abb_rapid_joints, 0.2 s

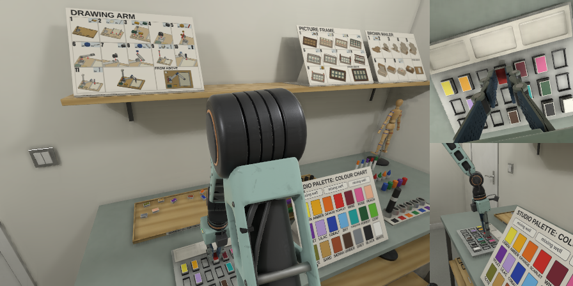R joints -4 20 -12 127 11 25 -17, 448 -47 47, 16 -1 -99, 0 -100 1, 18. Torso joints 344. Base. Camera 8 105 667, 87 -30 -39, -33 -95 0
MoveAbsJ [-3.5,20.1,-11.7,126.6,11.2,24.9,-17.0], vmax, fine, tool0;
g_MoveTo 17.9;
Set_torso [343.5];
Set_base [0.0,0.0,0.0];

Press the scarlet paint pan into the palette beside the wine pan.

MoveAbsJ [-3.4,20.3,-11.6,126.7,11.4,24.6,-17.1], vmax, fine, tool0;
g_MoveTo 8.4;
